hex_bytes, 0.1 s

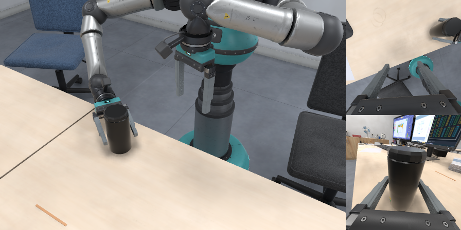R -156 635 691, 40 21 -89, -91 0 -40, 80. L 46 441 610, 0 100 0, -65 0 76, 80. Camera 689, 0 63 78, 100 0 0

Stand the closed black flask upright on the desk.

8047FC7F3800800800000800800800800800800014
